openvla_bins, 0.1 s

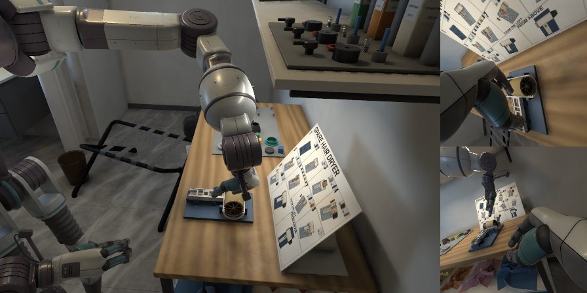R -283 279 764, 39 -1 92, 92 -2 -39, 6, tips 22 45 153, 30 71 155, 6 71 154. L 21 143 847, -56 50 66, -77 -2 -64, 39, tips 21 -17 153, 21 -99 155, 9 -54 93. Base. Camera 728, 2 -83 -56

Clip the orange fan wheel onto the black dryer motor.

128 128 128 128 128 128 14 128 128 128 128 128 128 128 128 128 127 125 129 120 116 124 85 128 128 128 128 128 128 128 128 128 128 128 128
